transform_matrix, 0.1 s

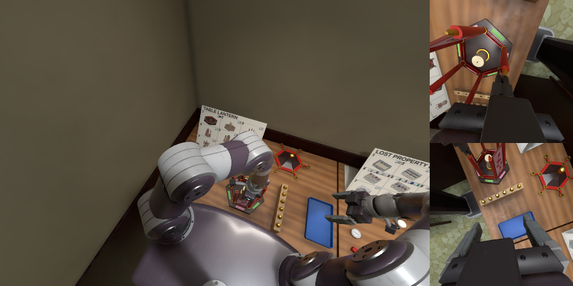R 358 -323 1132, 9 40 -91, 98 -21 0, 92. L 322 -3 984, 0 9 -100, -100 -2 0, 4. Base. Camera 8 26 1817, 53 23 -81, 39 -92 0
right matrix: 0.188 0.978 0.087 0.358 0.893 -0.207 0.400 -0.323 0.410 0.003 -0.912 1.132; gripper: 0.092
left matrix: 0.016 -1.000 0.000 0.322 -0.996 -0.016 0.086 -0.003 -0.086 -0.002 -0.996 0.984; gripper: 0.004
base: 0.000 0.000 0.000

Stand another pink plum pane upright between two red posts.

right matrix: 0.188 0.978 0.087 0.358 0.893 -0.207 0.400 -0.323 0.409 0.003 -0.912 1.132
left matrix: 0.016 -1.000 -0.001 0.322 -0.996 -0.016 0.085 -0.003 -0.085 -0.001 -0.996 0.982; gripper: 0.019
